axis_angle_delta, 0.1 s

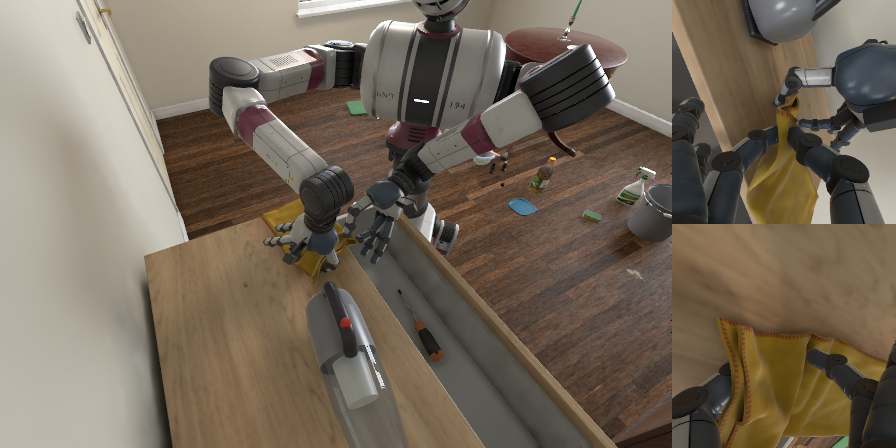R 535 -157 215, -6 -22 -97, -19 -95 23, 43, tips 0 -33 145, 23 99 132, 0 28 146, -23 101 131. L 463 -79 252, 77 -48 -43, 8 -59 81, 0, tips 0 11 146, 23 -78 145, 0 -7 148, -23 -77 145. Camera 962 45 826, -65 -21 -73, -31 95 0

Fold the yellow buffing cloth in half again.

right position: 0.3 0.2 0.1; rotation: 0.19 -0.96 -0.19 0.3; gripper: 4.4; thumb: 0.0 0.1 0.0; index: 0.0 0.2 -0.3; middle: 0.0 0.2 0.1; ring: 0.0 0.2 -0.2
left position: 0.0 0.0 0.0; gripper: 0.0; thumb: 0.0 -1.7 -0.8; index: 0.0 0.1 0.0; middle: 0.0 2.6 -1.4; ring: 0.0 0.0 0.0
